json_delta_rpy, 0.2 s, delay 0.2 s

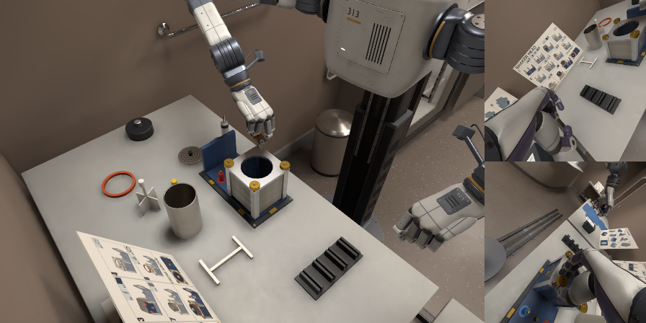R 413 -99 1061, 9 1 -100, -4 100 0, 19, tips 15 29 124, 24 63 125, 6 62 125, -10 43 56, -22 42 51. L 433 354 1098, 0 0 -100, -88 48 0, 20, tips 17 -23 106, 17 -72 108, 6 -44 74, -10 -40 66, -22 -39 59. Base. Camera 907 404 1678, -46 -53 -71, -73 68 -3

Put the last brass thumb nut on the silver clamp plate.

{"right": {"position": {"x": 0.1, "y": 0.5, "z": -0.6}, "grip": 0.04}}
